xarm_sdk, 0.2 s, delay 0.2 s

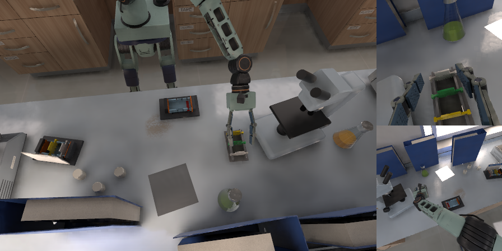R 717 396 87, 79 -2 -62, -2 -100 0, 68. Base. Camera 996 169 831, -44 4 -90, 11 99 -1
arm.set_servo_cartesian([716.8, 396.5, 87.5, 179.9, -52.0, -1.3])
arm.set_gripper_position(418)
base.move(0.0, 0.0, 0.0)

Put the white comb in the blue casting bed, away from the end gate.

arm.set_servo_cartesian([719.3, 395.8, 85.9, 179.9, -51.9, -1.1])
base.move(0.1, -0.2, 0.0)
